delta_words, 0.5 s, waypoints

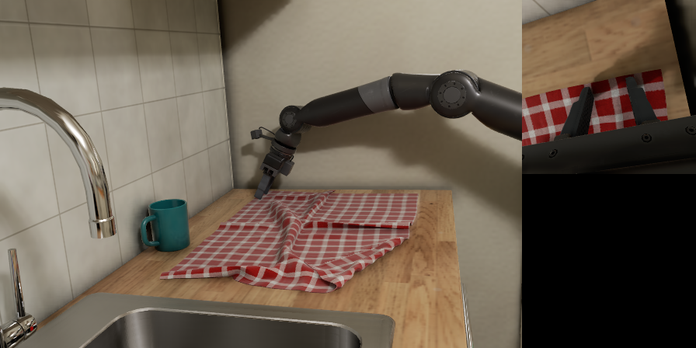R -23 352 1415, -46 87 15, 31 0 95, 45. Camera 369, -2 21 98, 100 7 0

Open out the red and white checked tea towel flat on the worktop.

R right 75 up 54 near 33 tipnear 3 tipright 9 open 13
